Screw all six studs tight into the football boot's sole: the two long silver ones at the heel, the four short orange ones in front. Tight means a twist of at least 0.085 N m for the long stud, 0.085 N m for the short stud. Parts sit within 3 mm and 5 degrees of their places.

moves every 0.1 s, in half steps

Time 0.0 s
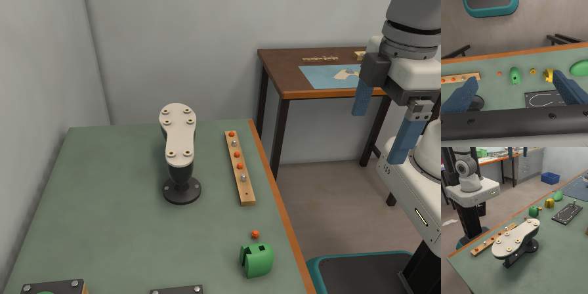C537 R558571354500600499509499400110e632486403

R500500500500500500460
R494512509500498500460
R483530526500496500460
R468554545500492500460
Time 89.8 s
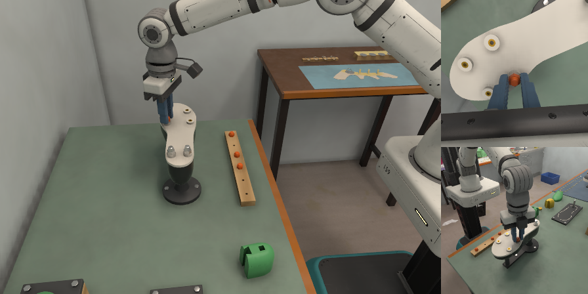C537 R466619433501600501459501409017e553531419

R500502500500620502500
R500502500500620502500
R500502500500620502500
R500502500500620500500
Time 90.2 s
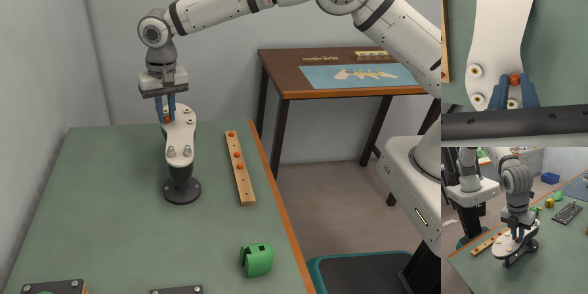C537 R466619433501600501404501471017e553531419

R500502500500620500500
R500502500500620502500
R500502500500622502500
R500502500500622502500
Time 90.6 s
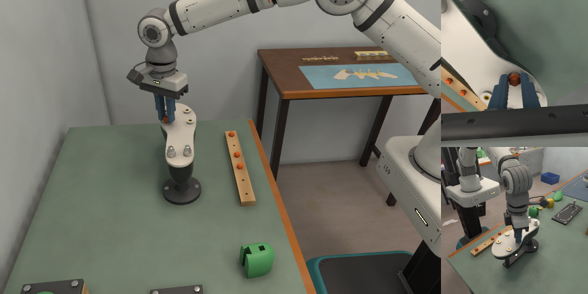C537 R466619433501600500416501555017e553531419

R500502500500620502500
R500502500500620502500
R500500498500612500500
R500500498500572500500
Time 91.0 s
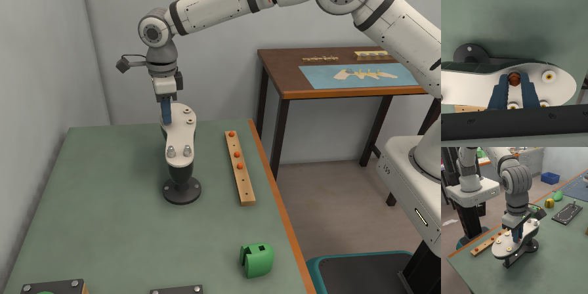C537 R466619433501600499481501598017e553531419

R500500498500528500500
hold
hold
R500500498500500500514
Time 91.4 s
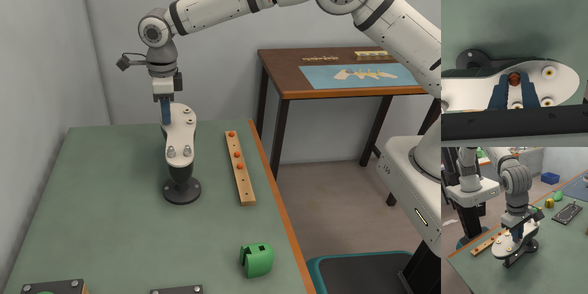C537 R466619433500600499487501599017e553531419

R500500500500500500507
hold
R500500500
hold
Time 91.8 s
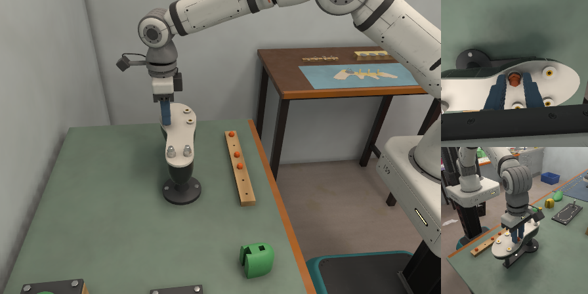C537 R466619433501600499487501599024e553531419

hold
R500500500500492500500
R500498500500452500500
R500498500500406500500
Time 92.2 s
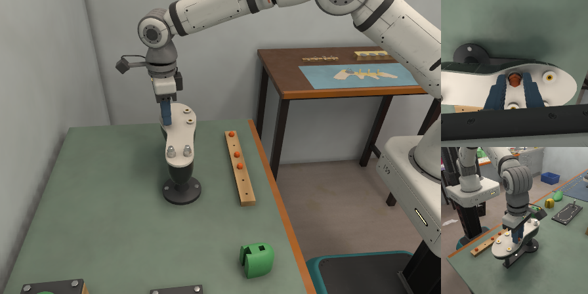C537 R466619433501600500465501594024e553531419

R502498500500382500500
R502500502500380500500
R500500502500380498500
R500500500500378498500
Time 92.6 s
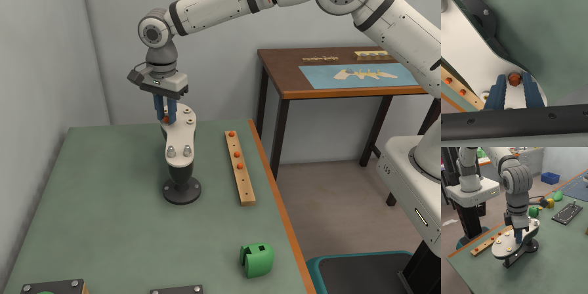C537 R466619433501600500406501534024e553531419

R500500500500378498500
R500498500500378500500
R500498500498378500500
R500498500500378498500
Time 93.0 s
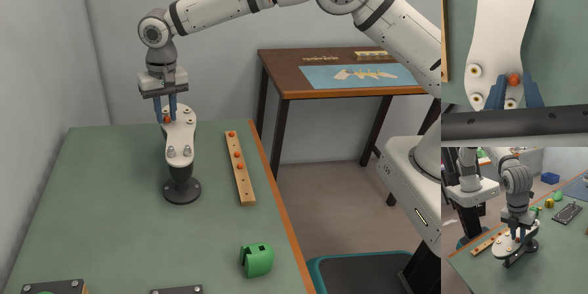C537 R466619433500600500414500450024e553531419

R500500502500378498500
R500500500500378500500
R502500500500380500500
R502498500500380500500
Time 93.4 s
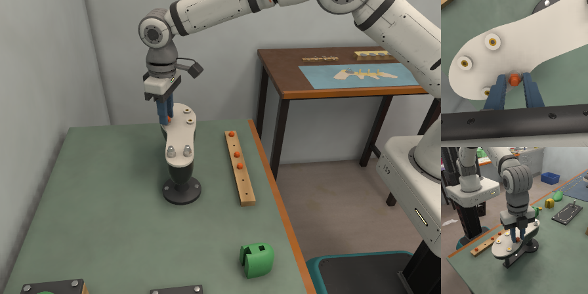C537 R466619433500600501483501402024e554531419

R500498500500378498500
R500498500500378498500
R500500500500378500500
R500500500500378500500
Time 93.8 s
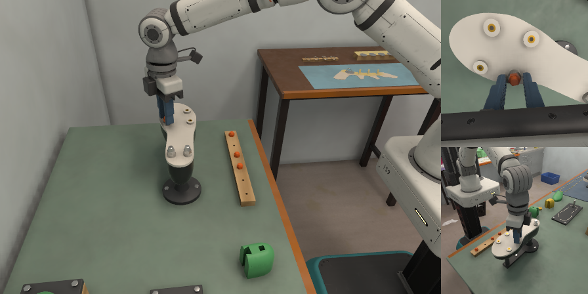C537 R466619433499600500565501424024e554530419

R500498500500378500500
R500498500500378500500
R500498500500380500500
R502500500500380500500
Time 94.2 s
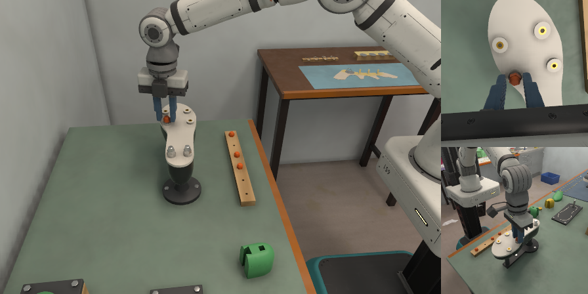C537 R466619433499600500600501500024e554530419

R500500500500378500500
R500500500500386500476
R500498500500426500500
hold
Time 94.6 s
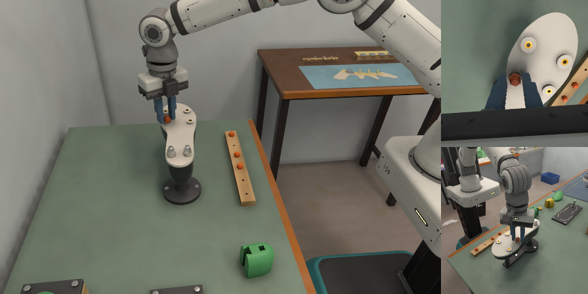C537 R466619433500600499579501561019e554530419

hold
hold
R500498500500500500500
R500498500500508500500
R500498500500548500500
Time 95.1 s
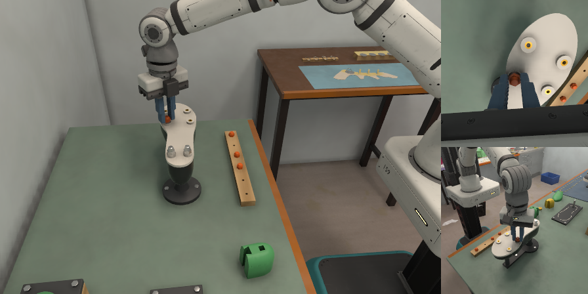C537 R466619433500600499580501560017e554530419

R500498500500592502500
R500498500500616502500
R500498500500622500500
R500498500500622500500
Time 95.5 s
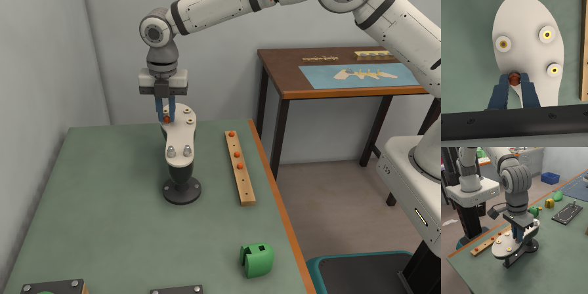C537 R466619433499600500599501489017e554530419

R500498500500622500500
R500498500500622502500
R500498500500622502500
R500498500500622500500
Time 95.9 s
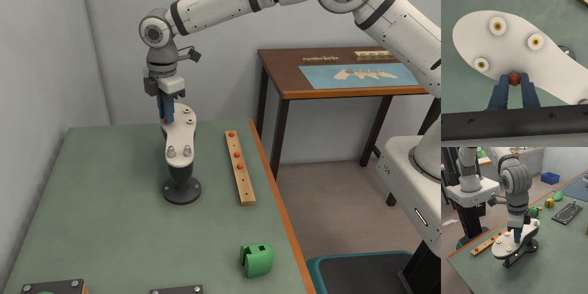C537 R466619433499600501556501417017e554530419

R500498500500622500500
R500498500500622502500
R500498500500622502500
R500498500500622500500
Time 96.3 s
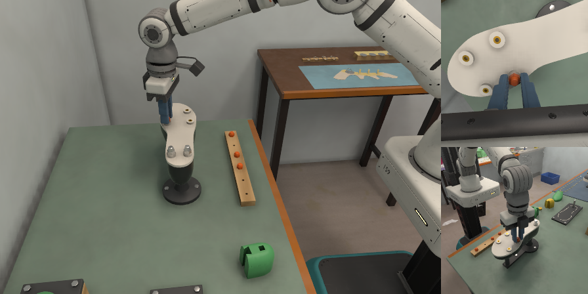C537 R466619433500600501472501404017e554531419

R500498500500620500500
R500498500500620502500
R500498500500622502500
R500498500500622500500
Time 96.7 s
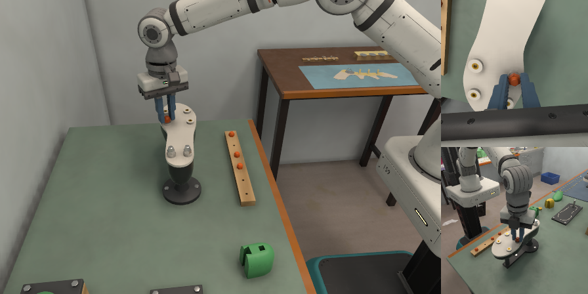C537 R466619433501600500409501459017e553531419

R500498500500622500500
R500498500500622502500
R500498500500622502500
R500498500500622502500
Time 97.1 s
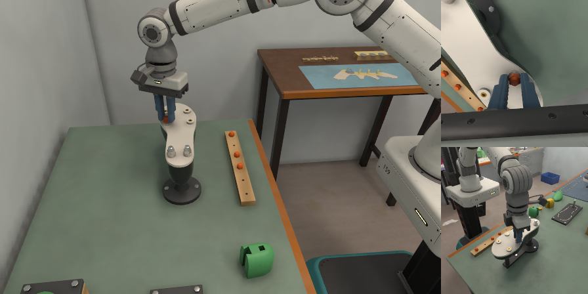C537 R466619433501600499410501544017e553531419

R500498498500622502500
R500498498500622502500
R500498498500614500500
R500498498500572500500
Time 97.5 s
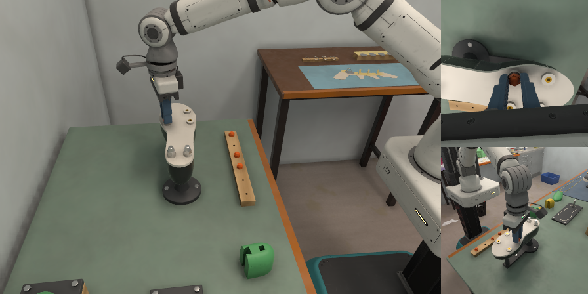C537 R466619433500600499474501597017e554531419

R500498498500528500500
hold
hold
R500498498500500502515
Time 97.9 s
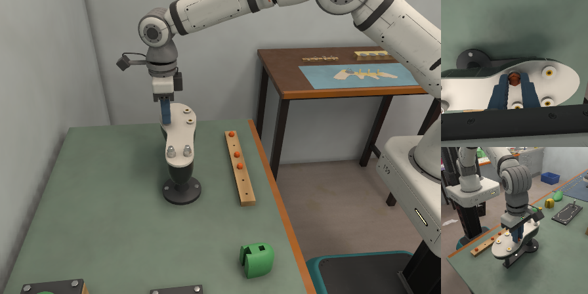C537 R466619433500600499487501599017e554531419

R500498498500500502507
R500498498500498500500
hold
hold
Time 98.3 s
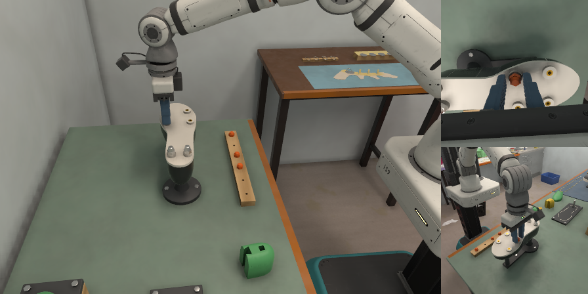C537 R466619433500600499487501599024e554531419

R500500502500500500500
R500500502500492500500
R500500500500452500500
R502500500500408500500
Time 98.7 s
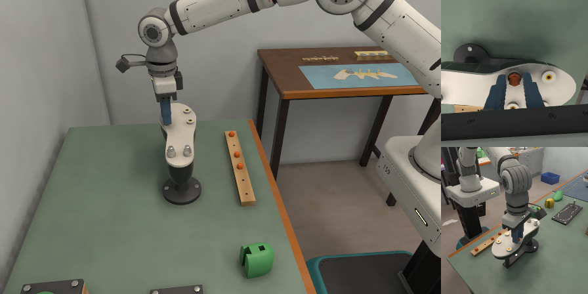C537 R466619433500600499465501594024e554531419

R502500500500384500500
R500498500500378500500
R500498500500378498500
R500500500500378498500
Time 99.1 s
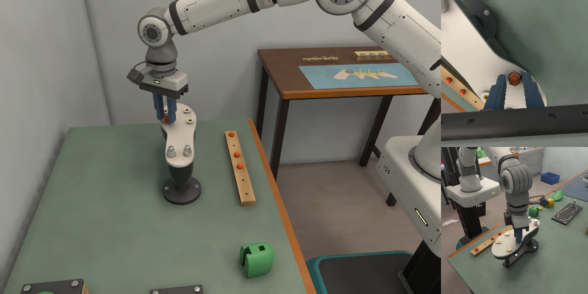C537 R466619433501600500406501534024e553531419

R500500500500378500500
R502500500500378500500
R502498500500380500500
R500500500500380498500
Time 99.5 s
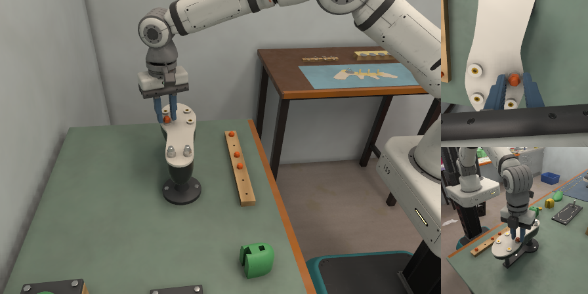C537 R466619433500600500413500450024e554531419

R500500502500378498500
R500500500500378500500
R500498500500378500500
R500498500500378500500
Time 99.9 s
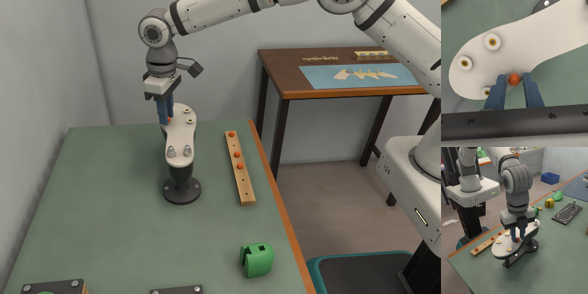C537 R466619433500600501483501401024e554531419

R500500500500378498500
R500500502500378498500
R500500500500378500500
R500500500500380500500
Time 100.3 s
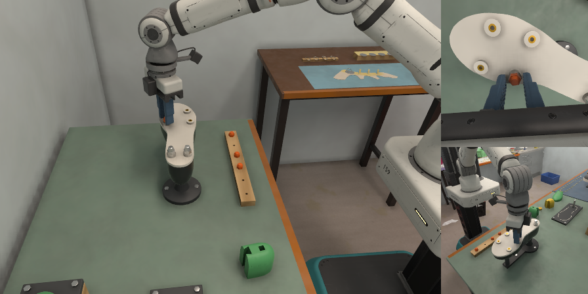C537 R466619433500600500565500424024e554531419

R502500500500380500500
R500500500500378500500
R500498500500378500500
R500498500500378500500
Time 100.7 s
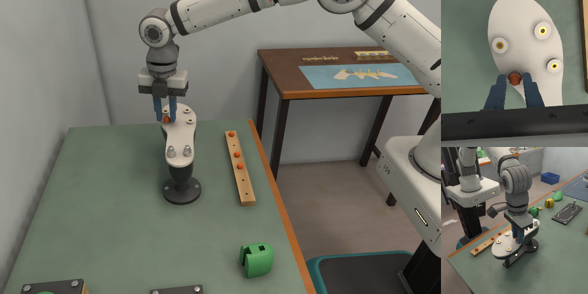C537 R466619433499600500600501500024e554530419

R500500500500378500500
R500500500500386500476
R502500500500428500500
R502500500500472500500
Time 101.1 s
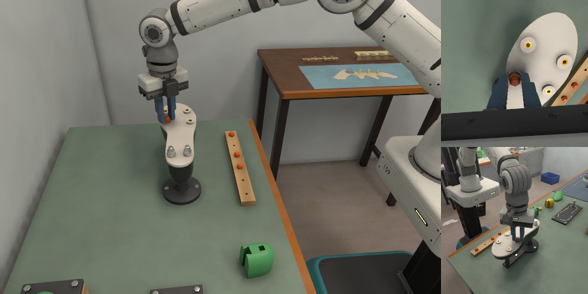C537 R466619433499600500579501561018e554530419

hold
R500498500500508500500
R500498500500548500500
R500498500500592500500
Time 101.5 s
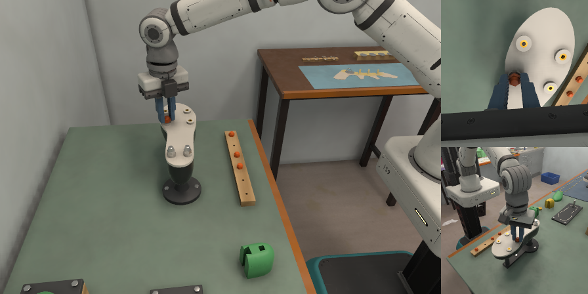C537 R466619433500600500591501542017e554530419

R500498500500618502500
R500498500500622502500
R500498500500622500500
R500498500500622500500
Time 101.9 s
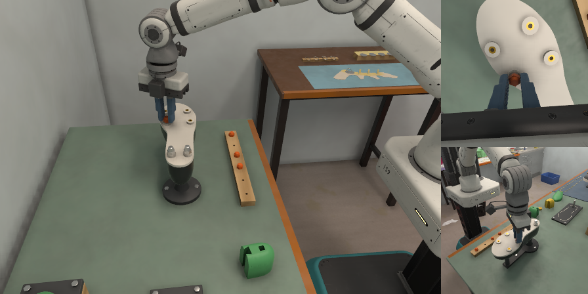C537 R466619433500600500591500458017e554530419

R500498500500622502500
R500498500500622502500
R500498500500622502500
R500498500500620502500
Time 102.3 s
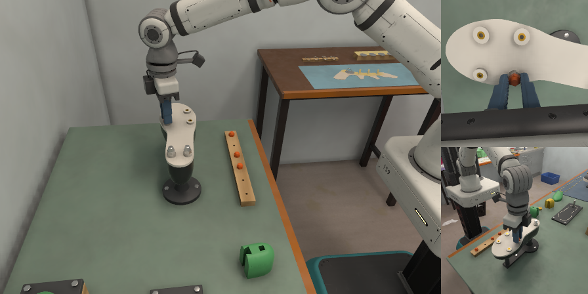C537 R466619433500600501526501403017e554530419

R500498500500620500500
R500498500500622500500
R500498500500622502500
R500498500500622502500
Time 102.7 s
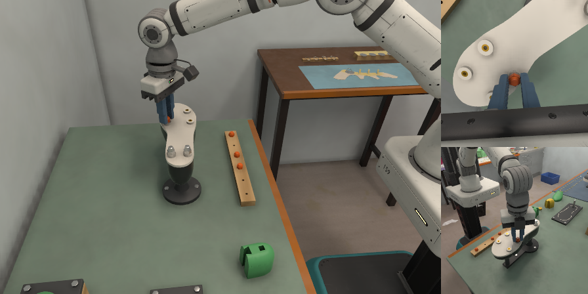C537 R466619433500600500443500418017e554531419

R500498500500622500500
R500498500500622500500
R500498500500622502500
R500498500502622502500
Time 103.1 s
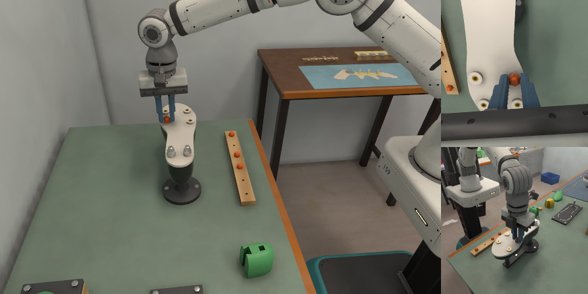C537 R466619433501600500400501491017e553531419

R500498500500622500500
R500498500500622500500
R500498500500622502500
R500498500500620502500
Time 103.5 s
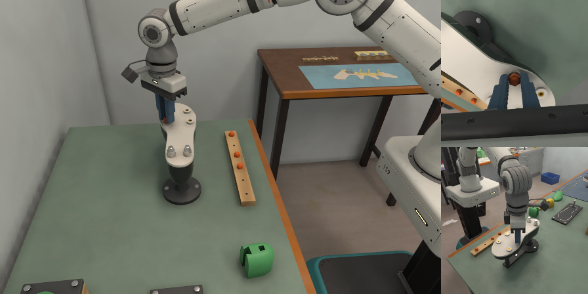C537 R466619433500600500429501571017e553531419

R500498500500620502500
R500498500500614500500
R500498500500574500500
R500498500500530500500
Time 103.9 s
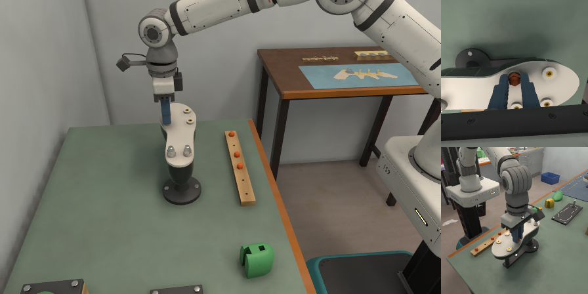C537 R466619433500600499486501599017e554531419

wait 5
R500496500
hold
hold
R500496500500500500514
R500496500500500500507
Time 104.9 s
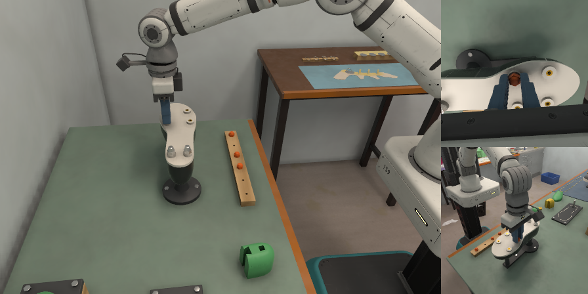C537 R466619433501600499487501599017e553531419

hold
hold
R500502500500474500500
R502500500500428500500
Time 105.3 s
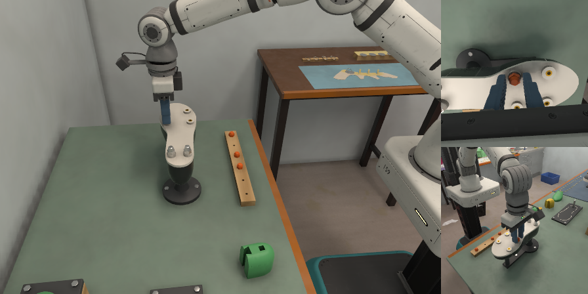C537 R466619433500600499481501598024e553531419

R502500500500392500500
R500500500500380500500
R500500500500378500500
R500500500500378498500
